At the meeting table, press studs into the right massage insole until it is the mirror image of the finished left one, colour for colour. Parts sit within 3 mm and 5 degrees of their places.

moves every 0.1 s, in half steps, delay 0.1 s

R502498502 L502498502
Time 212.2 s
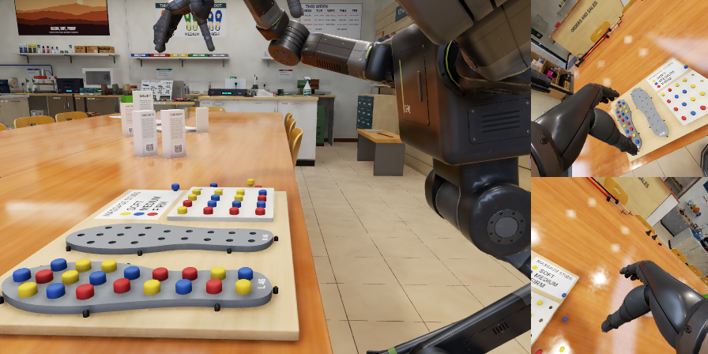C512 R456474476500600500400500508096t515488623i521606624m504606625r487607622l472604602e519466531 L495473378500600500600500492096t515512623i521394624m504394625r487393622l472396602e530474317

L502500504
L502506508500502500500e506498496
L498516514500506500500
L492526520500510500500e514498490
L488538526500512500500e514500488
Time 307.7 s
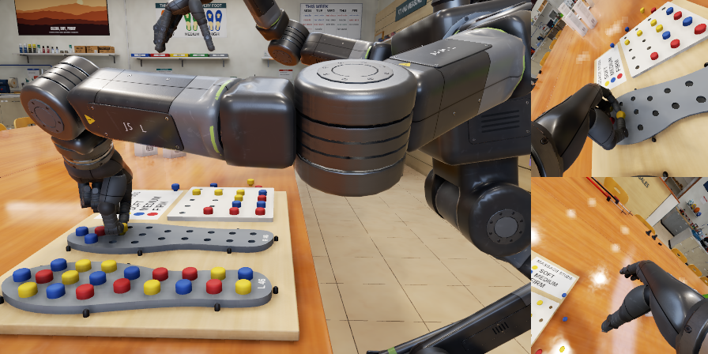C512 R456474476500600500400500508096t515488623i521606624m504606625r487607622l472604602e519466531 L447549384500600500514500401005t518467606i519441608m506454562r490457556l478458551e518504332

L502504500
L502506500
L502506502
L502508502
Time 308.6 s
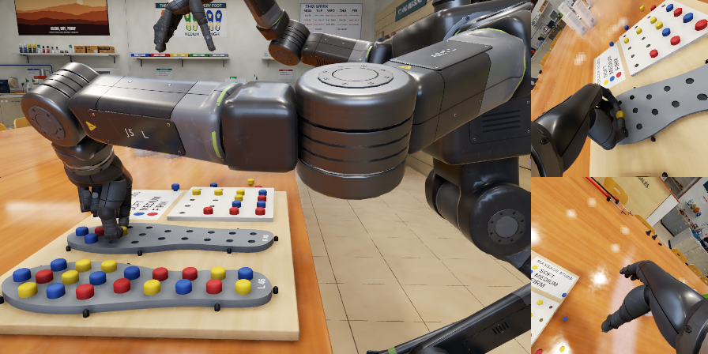C512 R456474476500600500400500508096t515488623i521606624m504606625r487607622l472604602e519466531 L446550384500600500515500401005t518467606i519440607m506454562r490457556l478458551e518505332

L502506502t500496498i500507497
L502502502t500499499i500502499
L502500502t500501500i501500500
L502496502t500502500i501499500
L502494502t500503500i500498500
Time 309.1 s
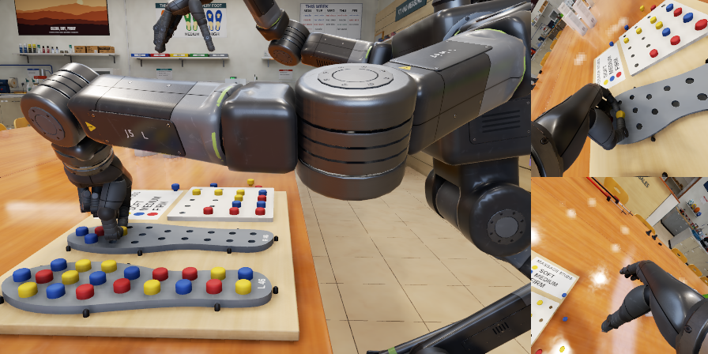C512 R456474476500600500400500508096t515488623i521606624m504606625r487607622l472604602e519466531 L446550384500600500515500401005t518468606i519440607m506454562r490457556l478458551e518505332

L502492502t500503501i500497500
L504490502t500503500i500497500
L504484502i499497500m500501502r500501502l500501501
L502478500t499500500m500501506r500501504l501502503
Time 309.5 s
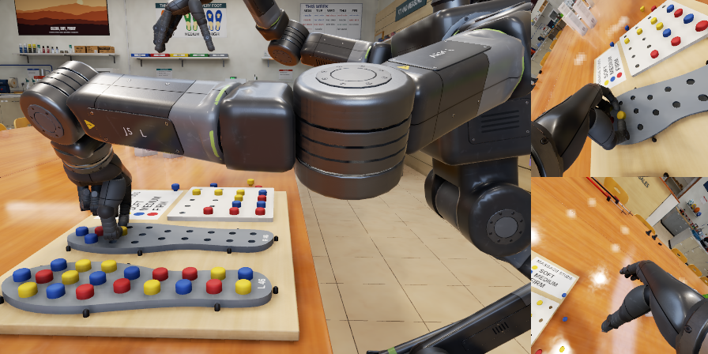C512 R456474476500600500400500508096t515488623i521606624m504606625r487607622l472604602e519466531 L446550384500600500515500401010t518471606i519437607m506454562r490457556l478458551e518505332

L502472502r500502507l501503504
L504468510500494500500m500500506l501501505e500482494
L510466522500486500500m500500506r500500503
L518474544500476500500m500501505r500500502l500500503
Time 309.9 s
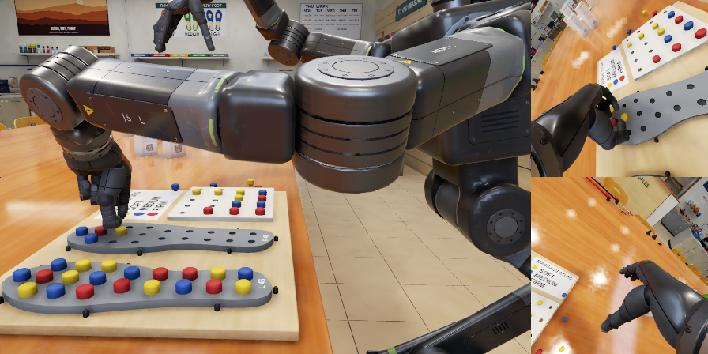C512 R456474476500600500400500508096t515488623i521606624m504606625r487607622l472604602e519466531 L447545385500600500516500401011t517471606i518435607m506456569r490460562l479461556e518503331

L525484566500470500500i499499500r500500502
L533494584500468500500r500500502l500500502
L535494596500468500500m500500501r500500502
L539498600500468500500
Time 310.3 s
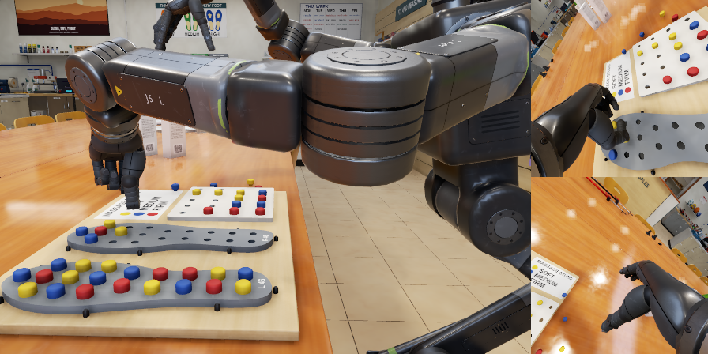C512 R456474476500600500400500508096t515488623i521606624m504606625r487607622l472604602e519466531 L450542395500600500533500406011t517471606i517435607m506457573r490460565l479461559e519502329

L541498600500468500500
L543496594500468500500e482496524
L539490594502468500500
L535492592502466502500
